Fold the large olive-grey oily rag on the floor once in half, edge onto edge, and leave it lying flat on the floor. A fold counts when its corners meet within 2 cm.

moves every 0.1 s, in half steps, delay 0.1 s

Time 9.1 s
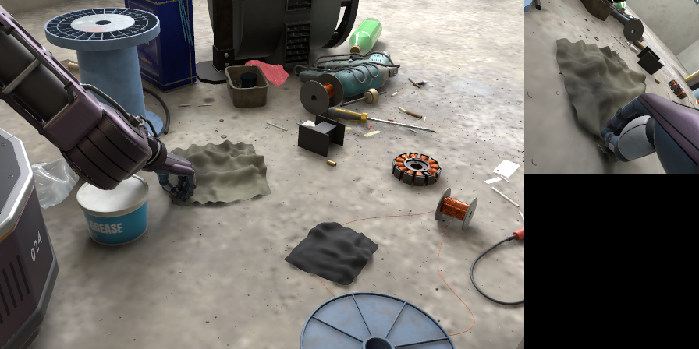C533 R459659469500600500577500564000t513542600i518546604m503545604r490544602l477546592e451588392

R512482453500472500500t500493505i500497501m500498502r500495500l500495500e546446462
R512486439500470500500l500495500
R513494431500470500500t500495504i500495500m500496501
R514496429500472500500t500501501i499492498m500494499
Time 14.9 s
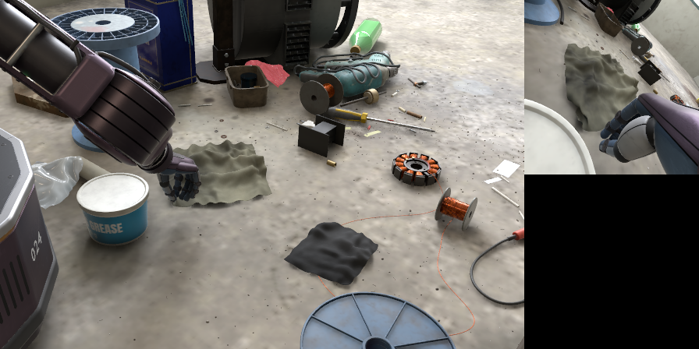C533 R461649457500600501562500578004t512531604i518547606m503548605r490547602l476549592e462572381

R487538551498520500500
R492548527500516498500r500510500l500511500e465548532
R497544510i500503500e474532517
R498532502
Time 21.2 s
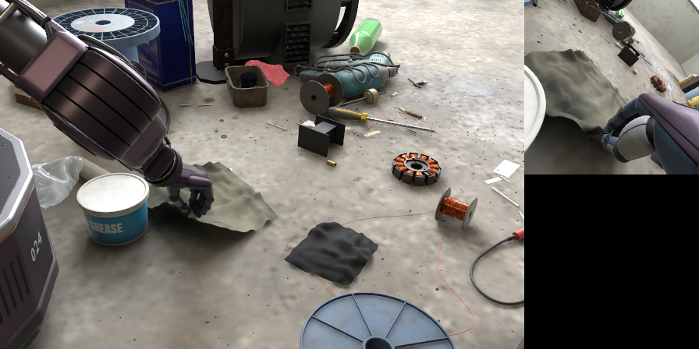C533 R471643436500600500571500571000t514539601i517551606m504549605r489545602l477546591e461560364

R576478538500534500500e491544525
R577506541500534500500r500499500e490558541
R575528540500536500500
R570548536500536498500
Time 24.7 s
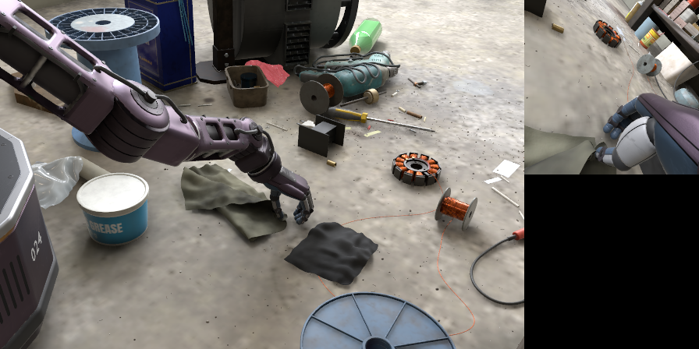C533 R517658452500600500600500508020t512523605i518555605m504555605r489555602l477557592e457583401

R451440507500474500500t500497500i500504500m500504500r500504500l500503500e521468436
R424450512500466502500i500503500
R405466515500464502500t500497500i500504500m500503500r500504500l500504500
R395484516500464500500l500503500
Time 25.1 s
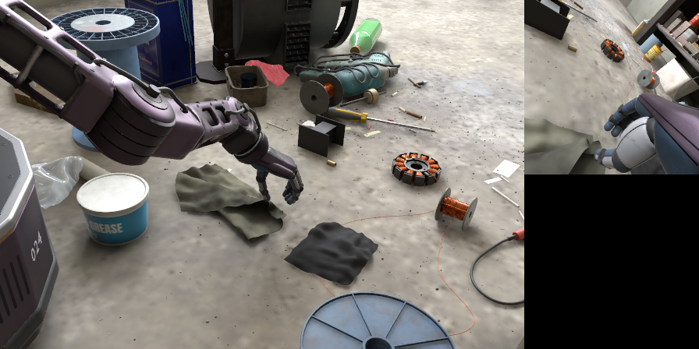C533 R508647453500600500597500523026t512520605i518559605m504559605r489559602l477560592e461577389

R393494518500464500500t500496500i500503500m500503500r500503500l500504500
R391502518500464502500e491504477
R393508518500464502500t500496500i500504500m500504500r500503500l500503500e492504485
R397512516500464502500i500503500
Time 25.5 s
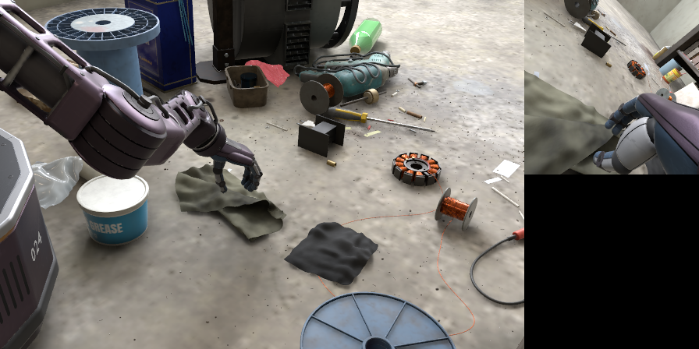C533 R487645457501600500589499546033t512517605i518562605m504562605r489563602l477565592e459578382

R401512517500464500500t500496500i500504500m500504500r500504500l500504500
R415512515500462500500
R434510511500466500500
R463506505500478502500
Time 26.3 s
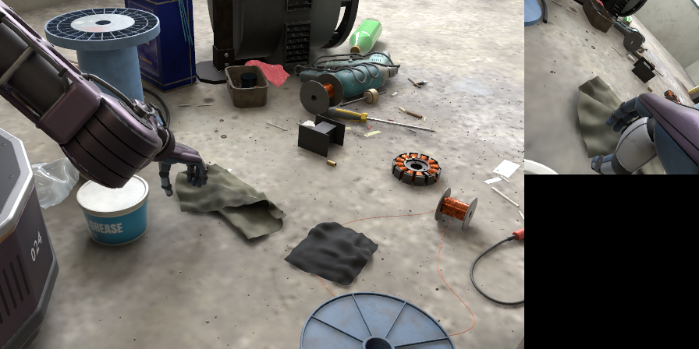C533 R463648461500600500568500573042t512512605i518567605m504567605r489567602l477569592e457579380

R502506500t501500500i500499500m500499500l500499500
R506518499502500498500
R508530499504502497500t500501500r500499500
R508536497504502497500t500501500
R506536499504502497500e481520504
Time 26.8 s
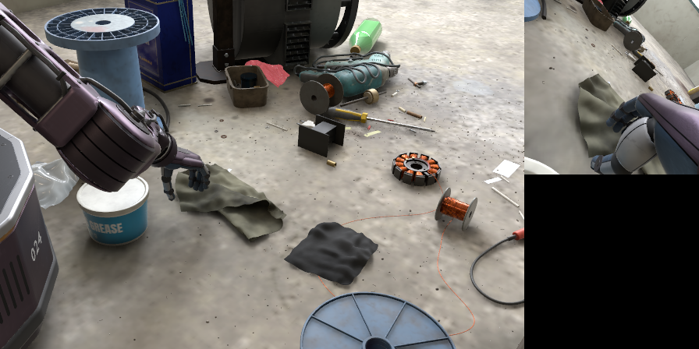C533 R464652461501600501568498573041t513512605i518566605m504566605r489567602l476568592e455581380

R504532499503502496500e483518504
R502526500503502496500e483518504
R500522498e488514502
R498514500
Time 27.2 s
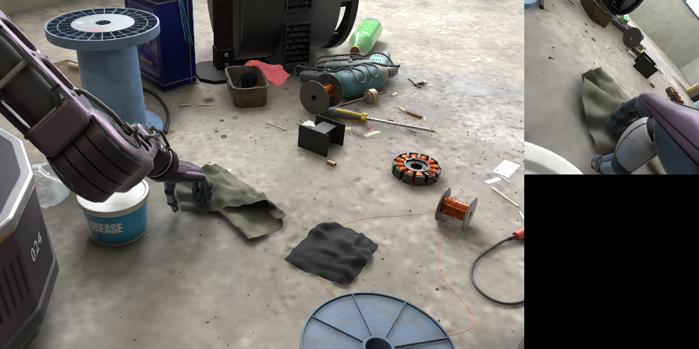C533 R466658460503600503569495572040t513513605i518566605m504566605r489566602l476568592e452585381

hold
Rt501503500i500498500m500499500r500494500l500494500
R500506498t501510498i500494499m500497499
R502506500t502518497i499490499m500495499
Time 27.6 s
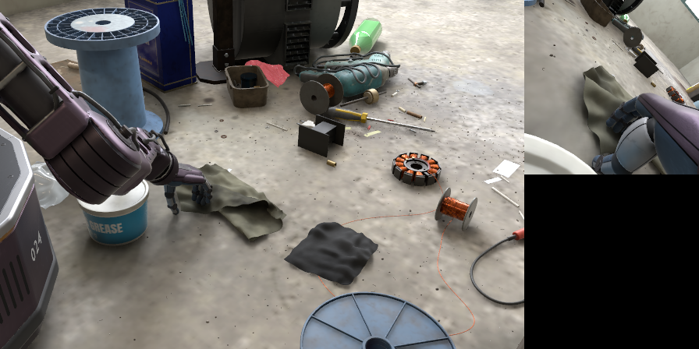C533 R465659461503600504569495572040t512513604i518565605m504566605r489565602l476567592e451586381

Rt502524495i499489498m500494499r500497500l500497500
Rt502520497i500494499r500497500
Rt502519495i500493498m500494499r500495500l500495500
Rt499487503i501507502m500501501r500502500l501502500
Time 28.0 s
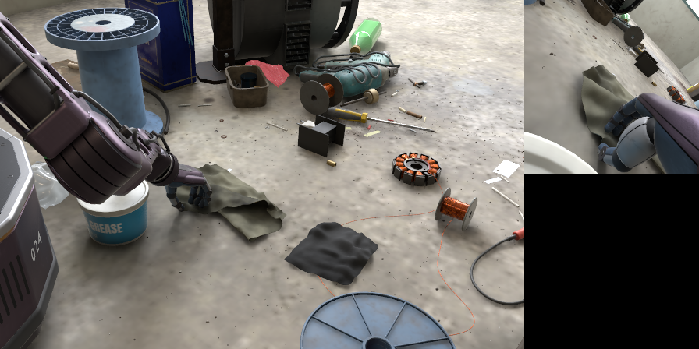C533 R466660461503600503569495572014t513531601i517554604m504560604r489559602l476561592e451586382

Ri501509502
Rt499483504i501511502m499503502
R500502498t499491502i500505501m500499501r500499500l500499500
R500502498t499492502i500500501m500498500
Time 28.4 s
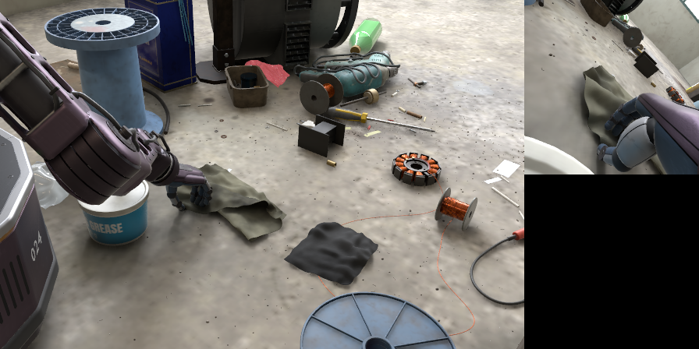C533 R466660461504600504569495572023t513525603i518561605m504560605r489561602l477563592e451586382

Rt499497501i500495500m500495500r500495500l500497500
R500504498i500498500m500499500r500494500l500494500
Rt500504499i499495498m500498499l500494500
Rt501512497i499492498m500497499r500496500
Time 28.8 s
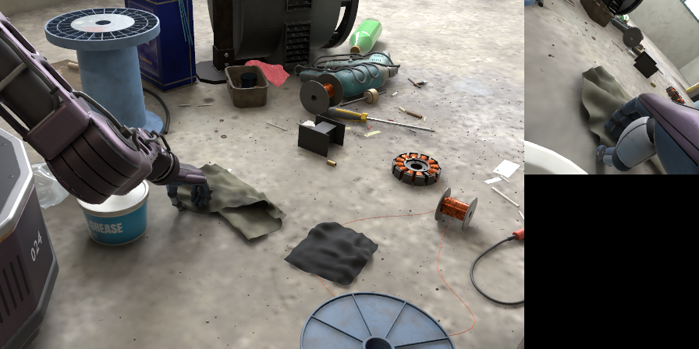C533 R466659461503600504569495572021t513524604i518560606m503557606r489556602l477559592e451586382

Rt501518494i499489497m500495498
Rt502519494i500491498m500495499
Rt501513495i500494498m500495499r500499500l500498500
R500500500t501508497i500494498m500496499r500498500l500497500
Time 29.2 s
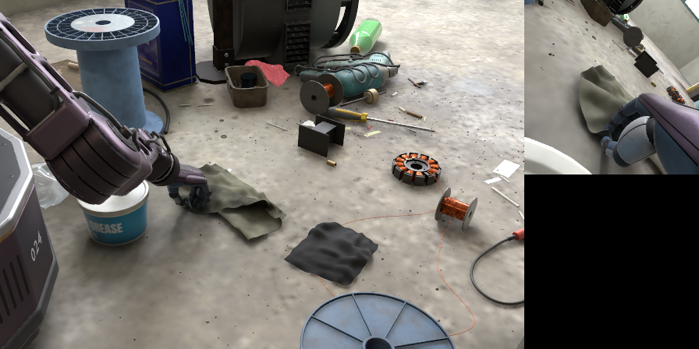C533 R466660461503600504569495572002t514538600i517551604m503553604r489552602l477555592e451586382

Ri500494498m500496499
R502500502t501507497i500493498r500498500l500498500
Rm500497499r500498500l500498500
Rt501508497
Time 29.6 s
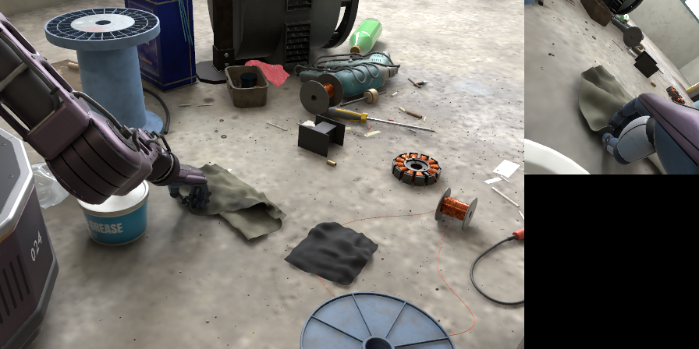C533 R466660461504600504569495572000t514540600i517551604m503551603r489551602l477552592e451586382

Ri500493498m500497500
R502500502r500499500
Rt500509496i499492497m500496499r500498500l500499500
Ri499491497l500498500
hold
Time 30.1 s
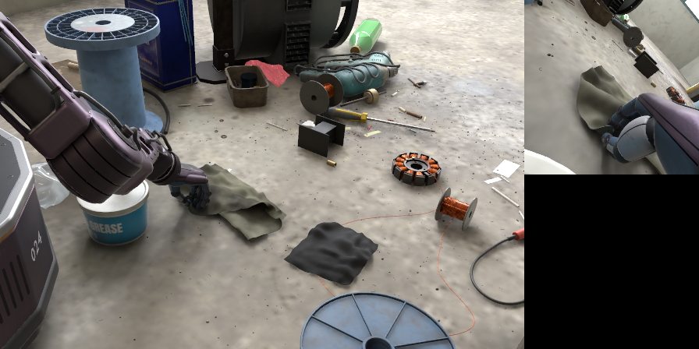C533 R466660461504600504569495572000t514540600i517551604m503549604r489548603l477550592e451586382

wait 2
R503480506500492500500t501510496
R506456513500484500500
R509430525500480500500m501497499r500499500
R509420536498480500500i500490497m501497499l500499500
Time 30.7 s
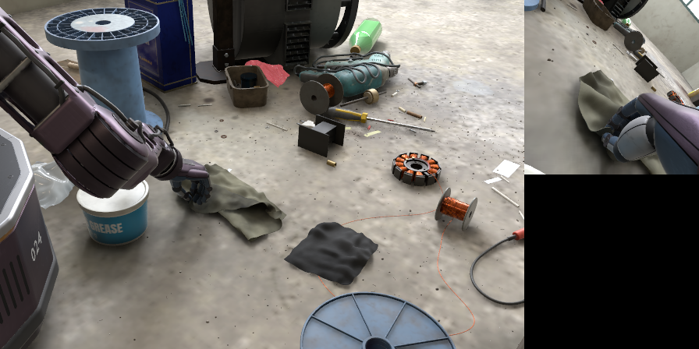C533 R467656463503600504565495575000t514540601i517551604m503548603r489547602l477549592e454583382

R515422552498480500500t501510495
R519432565498480502500m500496499r500499500
R524458580500480502500i499489496
R526486588500480500500
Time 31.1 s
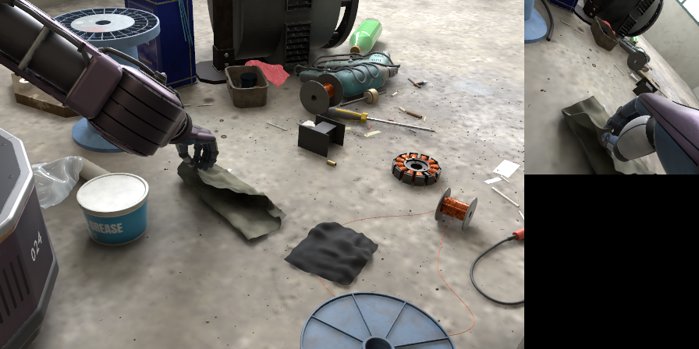C533 R470641472503600503554496584000t515540601i518551605m504548604r489546602l477548592e465571389

R527522586500480500500t500511495r500499500l500499500
R526546576500482500500
R520566563500482500500
R513570550500480500500m500496499
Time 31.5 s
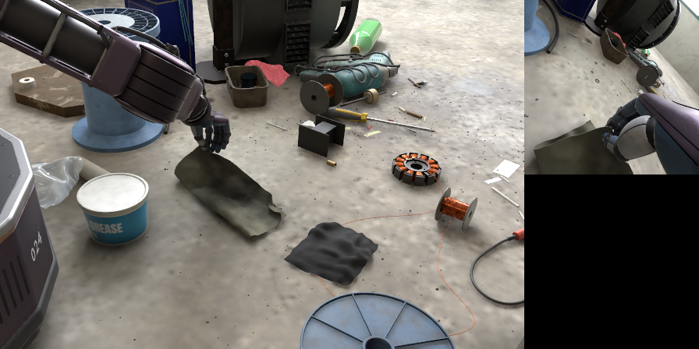C533 R475644489502600503543497590000t515541601i518551605m503547604r489545603l477547592e466571405

R507562535500478500500
R505546523500480500500
R503526510i499488496
R501510504
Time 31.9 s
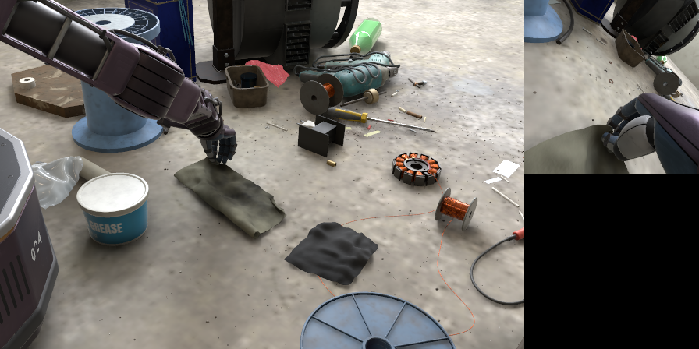C533 R477656496501600503530497595000t514541601i518551605m503547604r489545602l477547592e460576418

Rt501512494r500499500l500499500
hold
hold
R498502500t500510495i500490496r500501500l500501500
R500504502t499500500i500495499m501501500r500504500l500504500
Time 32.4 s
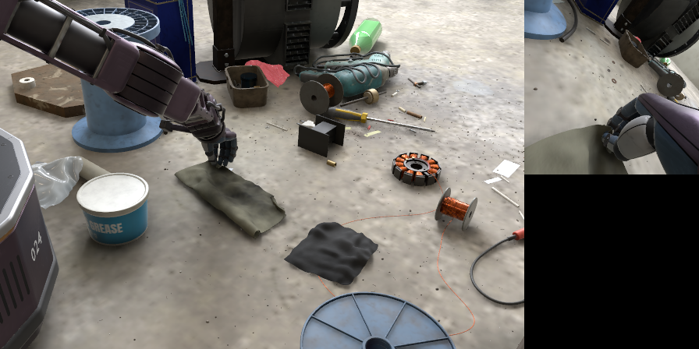C533 R478657497501600503528497596000t514540601i518550605m503546604r489544602l476546592e460576420

R504504515t499489503i500501500m500506501r500507500l500508500
R508504529t498485503i500503500m500507501r500507499
R512502542t498484503i500504500m500507501r500507500l500506500
R514502544t499491501m500503500r500504500
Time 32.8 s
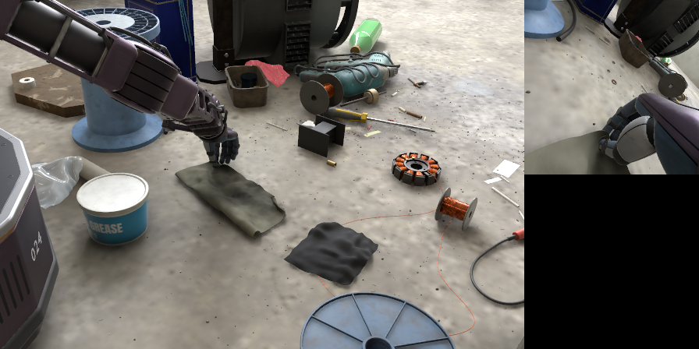C533 R479658501501600503528497596010t513530604i518552605m503552605r489551602l476553592e458577423

R511502538t500497500
R506498527t500499500i500502500m500501500r500502500l500502500
R504482515
R502462500500502500500t500498500i500502500m500503500r500503500l501503500
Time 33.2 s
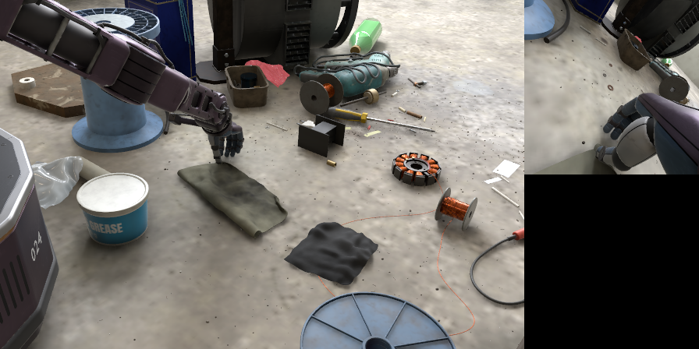C533 R481658508501600503528497596019t512523605i518555605m503554605r489555602l476556592e452578434

R498444484500510500500m500502500
R496430471498520500500t500498500i500503500m500503500r500503500l500503500
R494428453498526500500
R495428435500528502500t500497500i500503500m500503500r500503500l500503500
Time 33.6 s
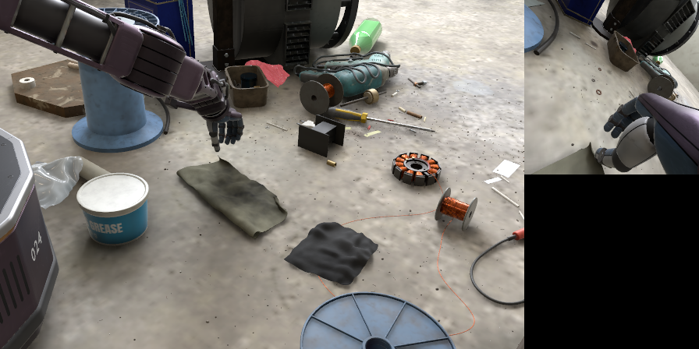C533 R480647504501600502537498593023t512521605i518557605m503557605r489558602l477559592e461572426

R493440416500528502500
R492454406498528502500t500497500i500503500m500503500r500503500l500503500
R491470402498530502500
R493480402498530502500t500497500i500503500m500503500r500503500l500503500
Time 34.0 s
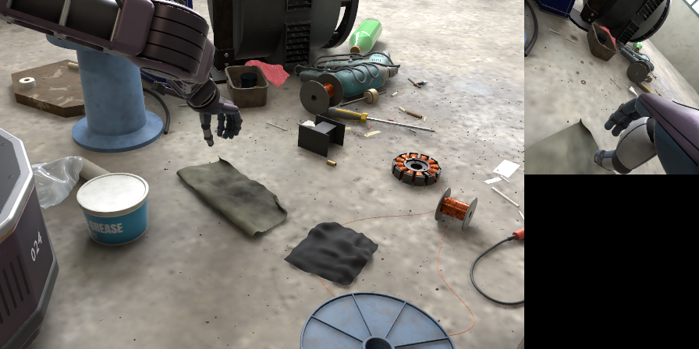C533 R479636488501600501554498584029t512519605i518560605m503560605r489561602l477562592e471559411

R493490414498528502500
R493496430496526501500
R496500457498520502500
R498500482498510502500
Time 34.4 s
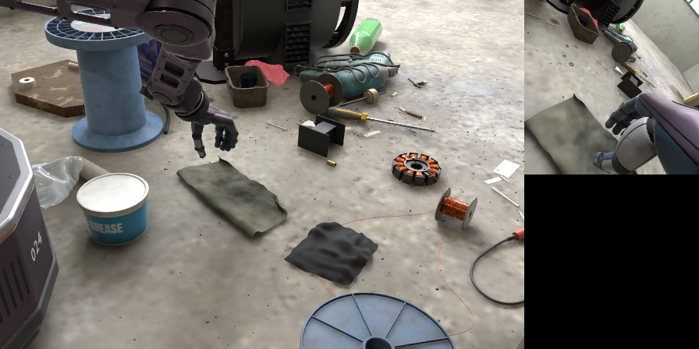C533 R478634472501600500568499573034t512516605i518563605m503563605r489563602l477564592e475545407

hold
hold
R518506502503504496500
R538516505505508493500
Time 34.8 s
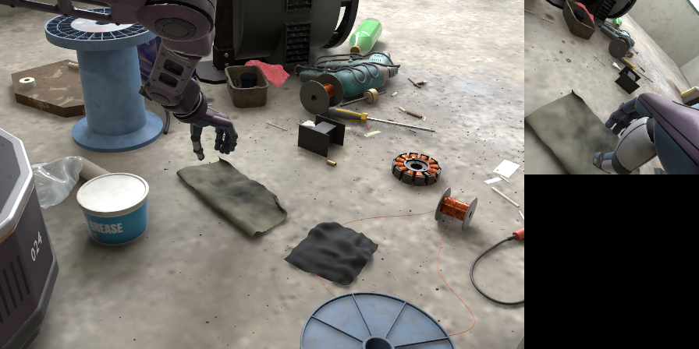C533 R478635471500600500570500571034t512516605i518563605m503563605r489563602l477564592e476544407

R555532509507510493500
R561542512507510493500
R561554512507510491500
R553564511507510491500
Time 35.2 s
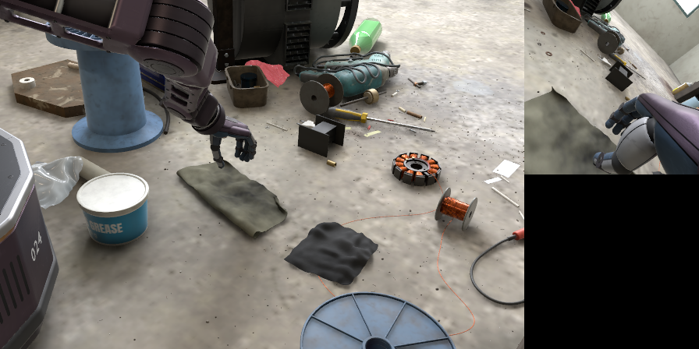C533 R489641473505600504575493566034t512516605i518563605m503563605r489563602l477564592e473554403

R537570507507510491500
R522566503507508493500
R510554501
R502540500
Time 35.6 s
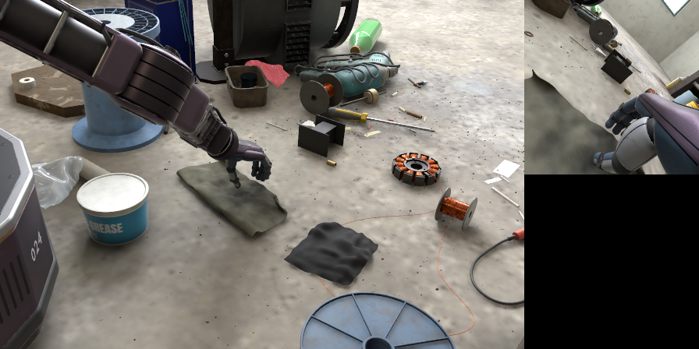C533 R496654475510599508578487561034t512516605i518563605m503563605r489563602l477564592e466571403

R495522495500500498500
R489508490
R487500488
R485500488
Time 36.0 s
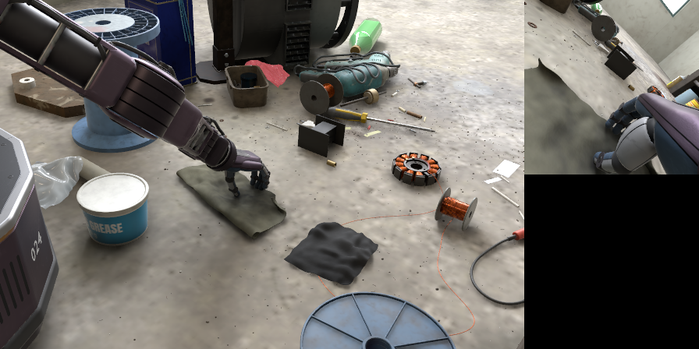C533 R495658474511599509578486561033t512517604i518563605m503563605r489563602l477564592e462576404

R483500488
R485500488t501498500
R491500493
hold
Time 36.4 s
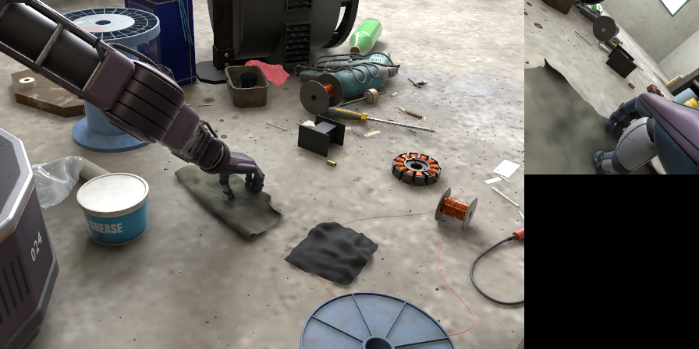C533 R492658471511599509578486561033t513517604i518563605m503563605r489563602l477564592e463576401

Rt500497500
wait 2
R496500497t500497501
R493500493
R489500490
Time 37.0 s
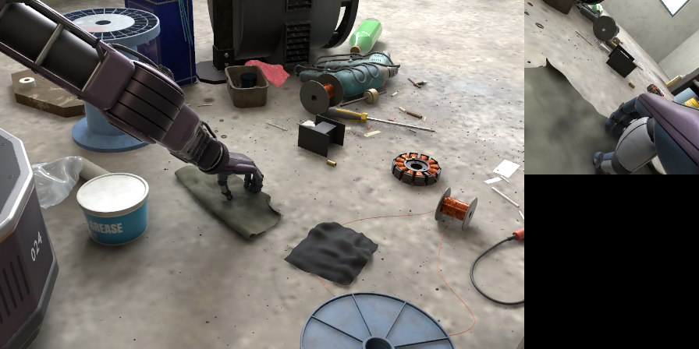C533 R491658471511599509578486561034t513516604i518563605m503563605r489563602l477564592e463576400

R491496491
R492478499e514480498
R494458511t500498500i500499500m500499500r500499500
R489444539t500501500
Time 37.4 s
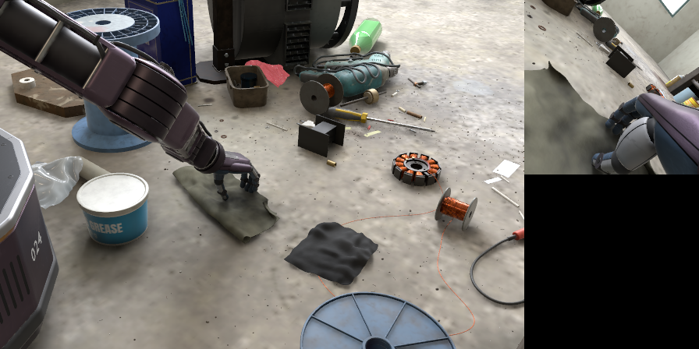C533 R490656470511599509578486561036t513514605i518563605m503563605r489563602l477564592e464574399

R481446564498498502500t500503499i499500500r500495500l500496500
R472460587498496502500t500509499i499497500m500498500r500497500l500497500
R469480599498494502500t500504500i500497500m500497500
R466500600t500506499i500496500
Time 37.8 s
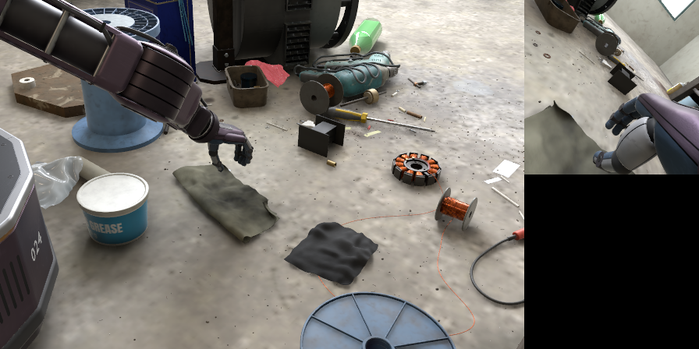C533 R486647483510599508577487562029t513519604i517561605m503561605r489560602l477562592e466571405

R469508597500496502500t500501500m500497500r500499500l500498500
R475512581498494502500t500506499i500497500
R481512564t500498500i501500500m500499500
R489506535t500499500i501500500r500499500
